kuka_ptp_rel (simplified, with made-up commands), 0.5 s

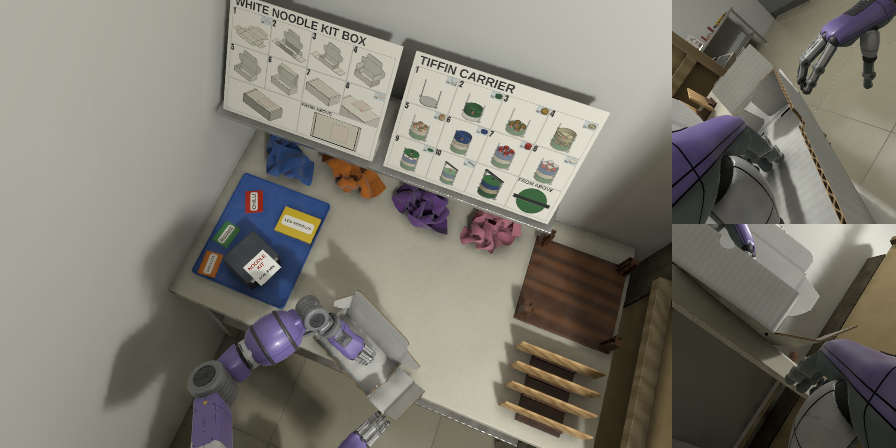R joints 32 8 -78 84 -78 -93 103, 372 10 726, 71 -22 -67, 64 -19 74, 96, tips 15 -13 123, 21 107 124, 4 107 124, -13 108 121. L joints 69 39 -45 81 89 -73 -85, 527 154 814, 23 -7 -97, 22 98 -2, 96, tips 15 10 124, 21 -104 125, 3 -104 126, -12 -104 122. Torso joints 419. Base. Camera 276 47 2332, 33 20 -92, 50 -86 -1

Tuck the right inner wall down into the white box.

R: PTP_REL {A1 2.14, A2 4.22, A3 1.87, A4 15.05, A5 6.33, A6 1.05, A7 -11.63}
L: PTP_REL {A1 0.00, A2 -0.03, A3 -0.01, A4 -0.07, A5 0.00, A6 0.00, A7 -0.04}
L: GRIP(84.1)
L: SET_index({index_x -1.0, index_y 0.4, index_z -0.7})
